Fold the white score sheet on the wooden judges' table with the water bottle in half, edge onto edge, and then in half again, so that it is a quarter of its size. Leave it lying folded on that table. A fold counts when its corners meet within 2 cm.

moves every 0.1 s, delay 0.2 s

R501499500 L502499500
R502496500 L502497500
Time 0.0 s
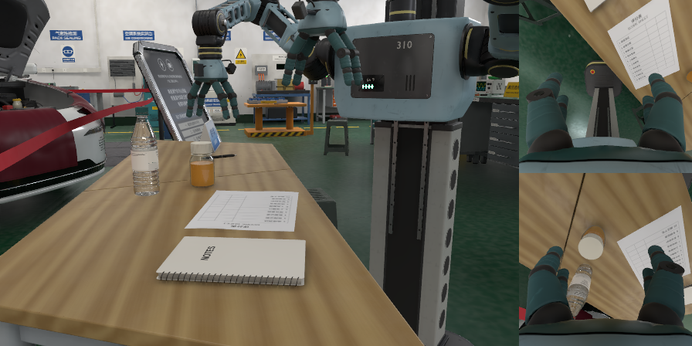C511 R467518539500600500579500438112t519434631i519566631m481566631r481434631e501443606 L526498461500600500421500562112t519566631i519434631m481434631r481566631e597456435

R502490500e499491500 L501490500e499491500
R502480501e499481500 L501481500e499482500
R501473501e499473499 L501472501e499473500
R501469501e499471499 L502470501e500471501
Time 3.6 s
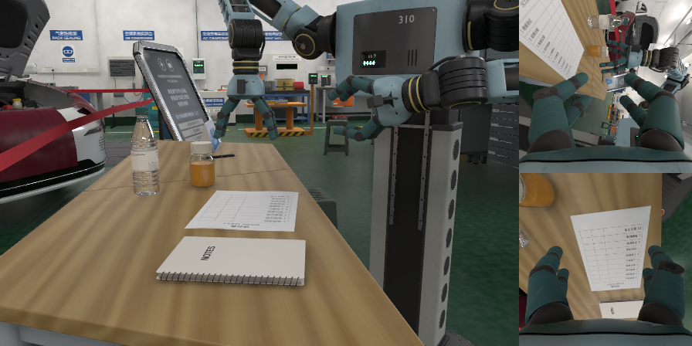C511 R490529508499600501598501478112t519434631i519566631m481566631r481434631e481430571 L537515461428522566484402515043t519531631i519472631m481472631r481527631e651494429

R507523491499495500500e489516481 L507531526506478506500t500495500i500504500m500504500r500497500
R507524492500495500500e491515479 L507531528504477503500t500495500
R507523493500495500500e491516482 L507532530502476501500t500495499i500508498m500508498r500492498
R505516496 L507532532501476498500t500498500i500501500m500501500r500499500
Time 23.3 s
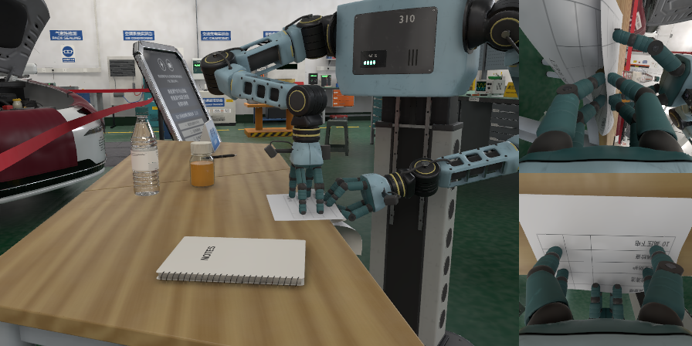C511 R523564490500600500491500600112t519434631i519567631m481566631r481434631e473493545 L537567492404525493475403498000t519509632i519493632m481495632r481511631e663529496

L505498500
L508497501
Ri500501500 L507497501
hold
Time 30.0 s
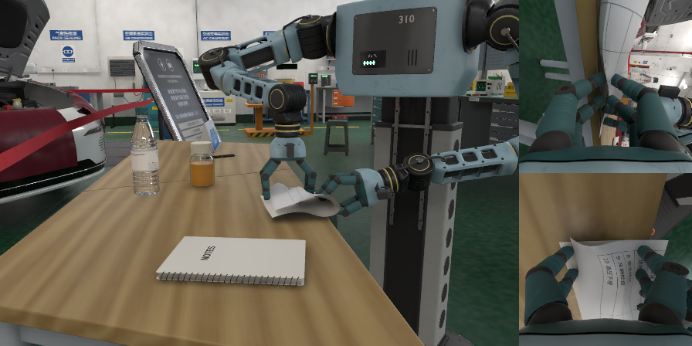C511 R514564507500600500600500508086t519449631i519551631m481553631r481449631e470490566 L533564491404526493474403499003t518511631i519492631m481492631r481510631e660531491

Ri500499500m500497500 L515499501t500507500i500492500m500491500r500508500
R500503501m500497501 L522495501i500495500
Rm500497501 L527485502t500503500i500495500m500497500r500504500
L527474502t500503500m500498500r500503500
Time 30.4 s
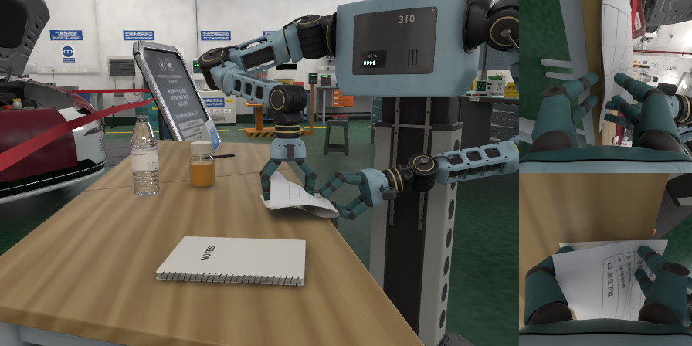C511 R514564507500600500600500508085t519449631i519551631m481551631r481449631e470490566 L537564491404526493474403498022t518520631i519481631m481480631r481519631e663530493

Ri500499501 L520465501
R500503500500499500500 L510460500
R497503495500493500500m500496501 L499457499r500501500
R494503490500486500500t500501500 L492458497
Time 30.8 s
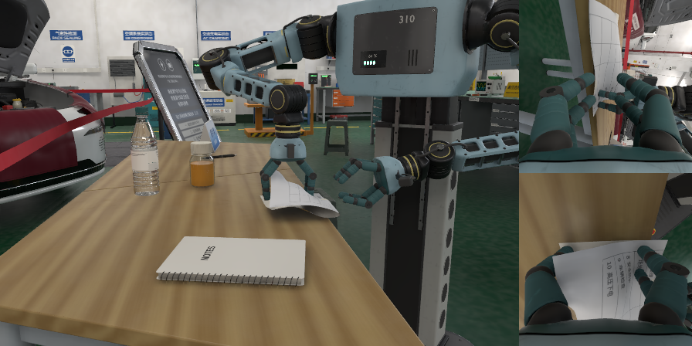C511 R514564507500600500600500508085t519449631i519551631m481551631r481449631e470490566 L545556492404526493474403498029t518523631i519477631m481477631r481522631e671524491

R492503486500481500500 L492470498
R492503485500478500500e499496486 L495484499
R493503486500478501500
R495503487500477501500
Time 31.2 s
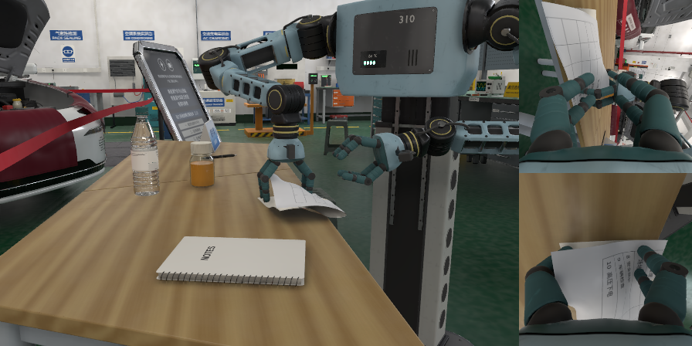C511 R512564503500600500597500526085t519449631i519551631m481551631r481450631e470489564 L543543491404526493474403498030t518523631i519477631m481477631r481523631e671523479

R496503487500477500500i500498501
R496503488500477500500i500498500
R497503488500477500500
R497503488500477501500
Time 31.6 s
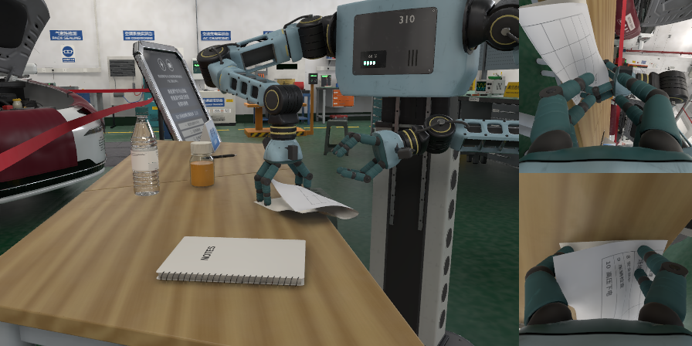C511 R511564499500600500587500550085t519450631i519551631m481551631r481450631e469488560 L543543491404526493474403498030t518523631i519477631m481477631r481523631e670523478

R498503488500477501500i500498500
R498503488500477500500
R499503488500477500500m500495500
R500503488500477500500
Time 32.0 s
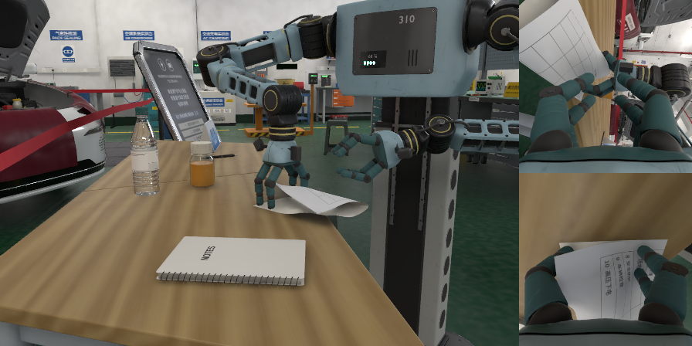C511 R510564495500600500571500571085t519449631i519551631m481552631r481449631e469488556 L543543491404526493474403498030t518523631i519477631m481477631r481523631e670523478

R500503489500477500500r500501500
R501503489500477500500m500496501
R501503489500477500500
R502503489500477500500
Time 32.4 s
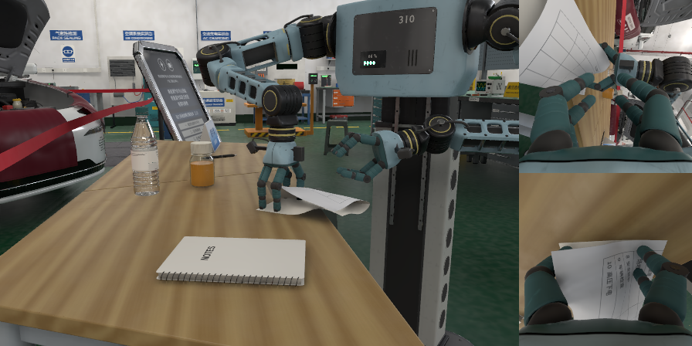C511 R510564491500600500550500587085t519449631i519550631m481550631r481450631e470488553 L543543491404526493474403498030t518523631i519477631m481477631r481523631e670523478

R503503490500477500500e502497486
R504503490500477500500
R505503491500477500500
R505503491500477500500t499500500
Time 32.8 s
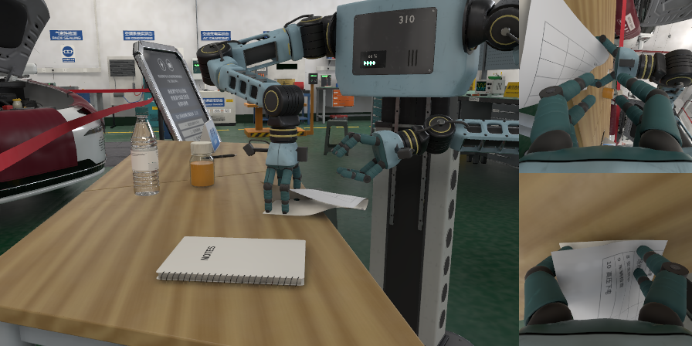C511 R511564488500600500526500597084t519450631i519550631m481551631r481450631e470487548 L543543491404526493474403498030t518523631i519477631m481477631r481523631e670524478

R506503492500477500500
R507503493500478500500i500500501
R505503496500484500500r500500501
R503503498
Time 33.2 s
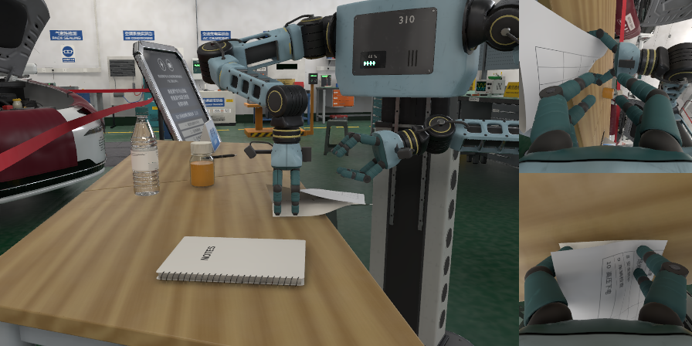C511 R512564485500600500501500600084t518449631i519550631m481551631r481450631e471486545 L543543491404526493474403498030t518523631i519477631m481477631r481523631e670524478

hold
hold
Rt501500500
Rm500497501
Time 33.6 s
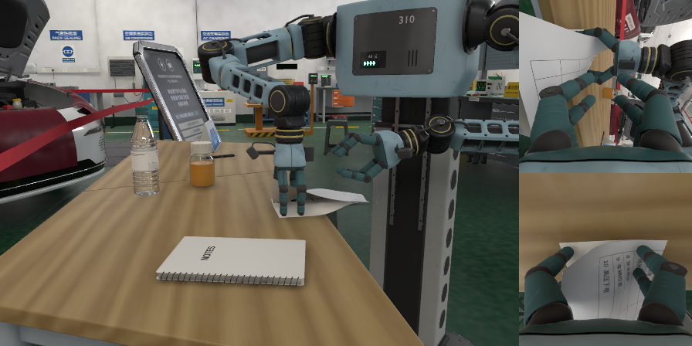C511 R513564484500600500493500600084t518449631i519550632m481550631r481450631e471486544 L543543491404526493474403498030t518523631i519477631m481477631r481523631e670524478

Ri500500499
hold
Rm500497500 L500500500
hold
hold
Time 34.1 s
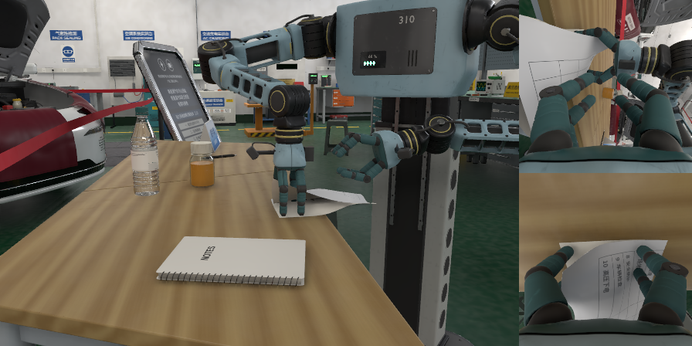C511 R513564484500600500493500600084t519449631i519550631m481550631r481450631e471486544 L543543491404526493474403498030t518523631i519477631m481477631r481523631e670524478

L500500500
hold
Rr500500499
R500503501499500501500i500501501 L500500500
R500502501496500500500
R500500502492500500500t500497500i500503501m500500501r500497500
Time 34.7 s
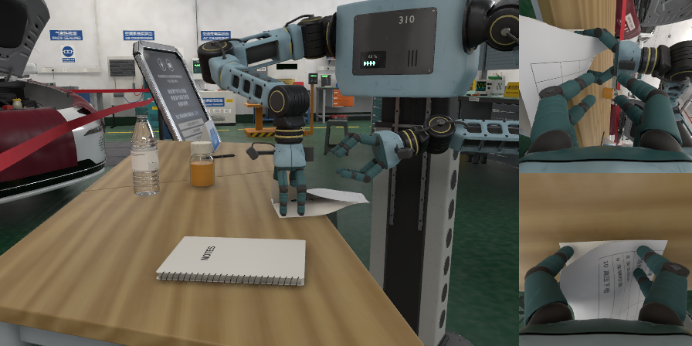C511 R513564484500600500493500600084t519449631i519550631m481550631r481449631e471486544 L543543491404526493474403498030t518523631i519477631m481477631r481523631e670524478

R500499502490499500500i500504500
R500499501490500499500t500495500i500506500m500503501r500495500
R500500499492500499500i500507500m500503501
R500500498493500499500t500495500i500510500m500506501r500495500
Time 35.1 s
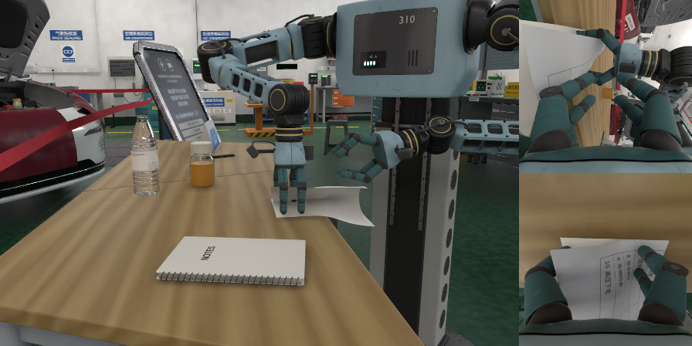C511 R513563484500600494493506600088t519448631i519552631m481552631r481448631e470486547 L543543491404526493474403498030t518523631i519477631m481477631r481523631e670524478

R500501498i500509499m500506500
R500501498495500500500t500495500i500511499m500508500r500494500
R500501498495500500500i500509498m500508499
R500501498495500500500t500495500i500511498m500510499r500494500
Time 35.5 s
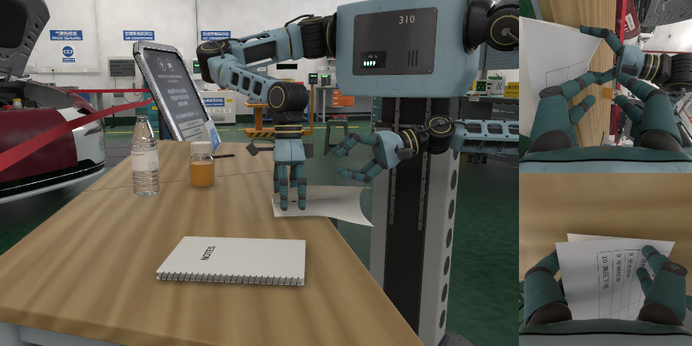C511 R513562483501599488493512599101t519442631i519559631m481557632r481442631e470486549 L543543491404526493474403498030t518523631i519477631m481477631r481523631e670524478

R500501498495500500500
R500501499495500500500t500495500i500508498m500509498r500496500
R501501499495500500500i500499501m500508498
R500501499495500500500i500496501
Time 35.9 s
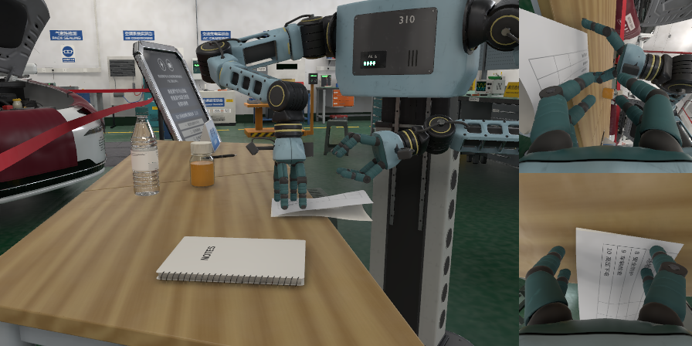C511 R513561482501599484493516598112t519436631i519570630m481565631r481436631e470486550 L543543491404526493474403498030t518523631i519477631m481477631r481523631e670524478

Ri500495502
R500502501i500496501
Ri500497501m500500499
Ri500496501m500499500
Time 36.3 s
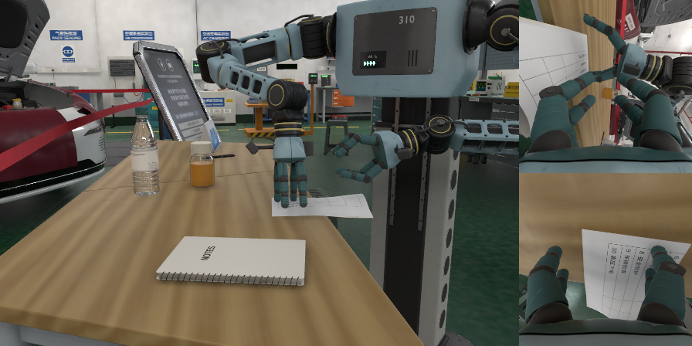C511 R513561481501598481493519598112t519433631i519568630m481570630r481434631e470486551 L543543491404526493474403498030t518523631i519477631m481477631r481523631e670524478

Rm500499500
Ri500497502m500498501
Rt500501500i500496501m500496501r500501500
R500502501t500503501i500494502m500493503r500505502
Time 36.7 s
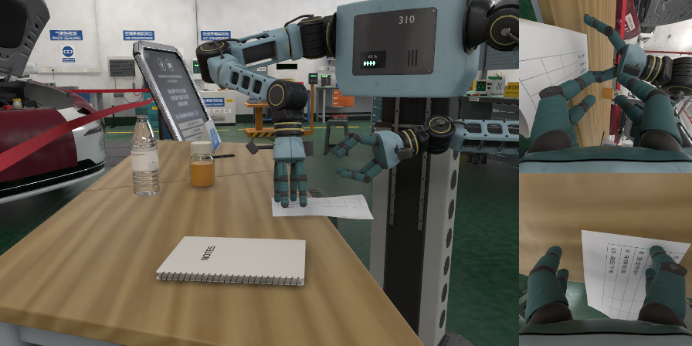C511 R513561481501598481493519598112t519434631i519567631m481570630r481434631e470486551 L543543491404526493474403498030t518523631i519477631m481477631r481523631e670524478

R500503502t500508503i500486504m500485505r500514504
R500503503t500505500i500494500m500492501r500504500
R500503504i500495500r500502499
R500504503i500497499r500499498
R500503504t500503499i500496500m500493501r500502499
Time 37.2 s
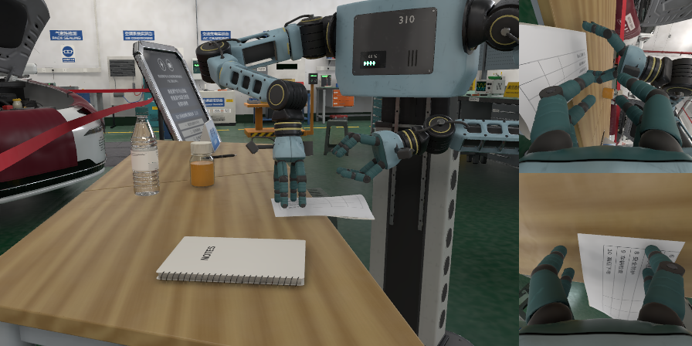C511 R513561482501598481493519598104t519440632i519561631m481565630r481442632e469486552 L543543491404526493474403498030t518523631i519477631m481477631r481523631e670524478

R500503504t500504500i500495500m500493501r500504500
R500503505t500505500i500494500m500492501r500504500
R500504504t500505500i500494500m500493501r500504500
R500504504t500505500i500494501m500493501r500504500
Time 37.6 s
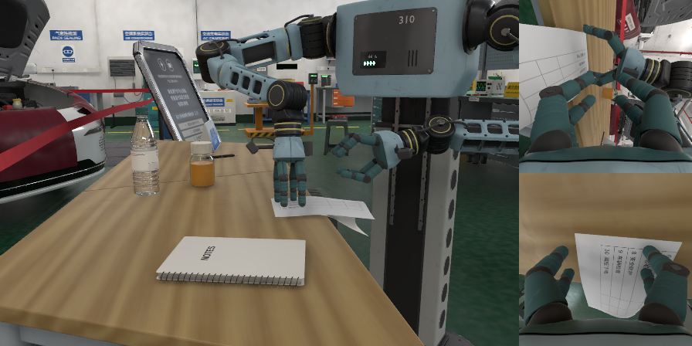C511 R513561483501598481493519598097t519444631i519557631m481561630r481444631e469486553 L543543491404526493474403498030t518523631i519477631m481477631r481523631e670524478

R500504504t500505500i500494501m500492501r500504500
R500504504t500505500i500494501m500492501r500504500
R500504504499500500500t500505500i500494500m500492501r500504500
R500505504501500500500t500505500i500494500m500493501r500504500
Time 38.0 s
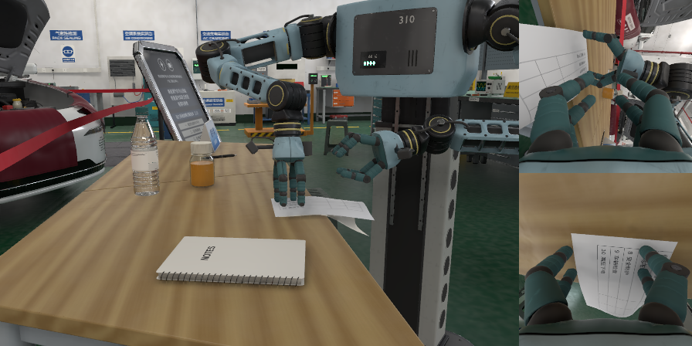C511 R513561485501598481493519598086t519450631i519552631m481556630r481448631e469486554 L543543491404526493474403498030t518523631i519477631m481477631r481523631e670524478

R500506503503500500500t500505500i500494500m500492501r500504500
R500507503505500501500i500495501m500492501r500504500
R500507501507500501500m500493501r500504500
R500508500509500501500i500497501m500496501r500501500
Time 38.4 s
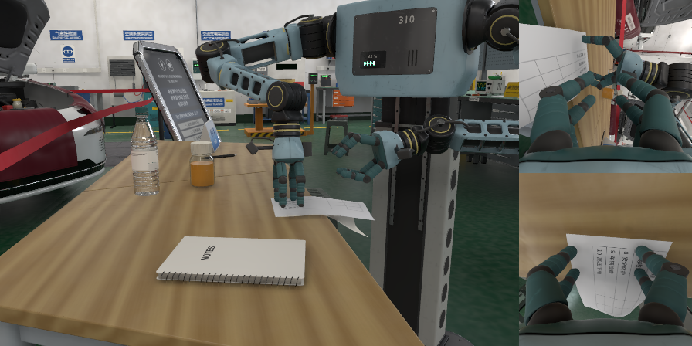C511 R513562486501599486493514599075t519455631i519547631m481551630r481453631e469486553 L543543491404526493474403498030t518523631i519477631m481477631r481523631e670524478

R500508499509500501500t500505500i500492500m500491501r500507500
R500507499508500501500t499500500i500499500m500495500r500502500e504500483
R500506499506500500500t500503500i500494500m500493501r500505500
Rt500498500i500500501m500495501r500499500
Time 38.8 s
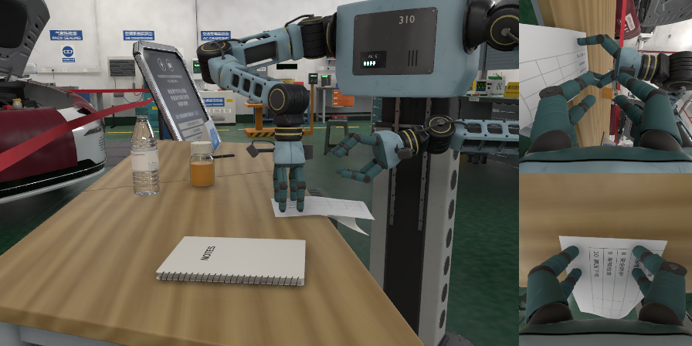C511 R513564486500600498493502600069t519458631i519544631m481548631r481457631e471486547 L543543491404526493474403498030t518523631i519477631m481477631r481523631e670524478

hold
Rt500497500m500497500r500498500
Rt500497500i500502500r500498500
Rt500496500i500503500m500496500r500497500
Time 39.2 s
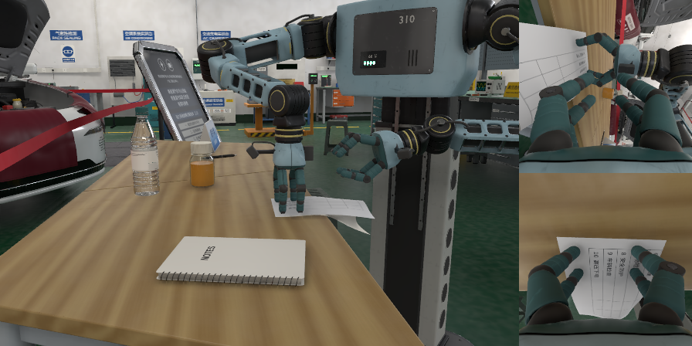C511 R513564486500600500493500600068t518458631i519542631m481545631r481457631e471486545 L543543491404526493474403498030t518523631i519477631m481477631r481523631e670524478

hold
Rt500496500
Rt500495500i500504500
Rr500497500
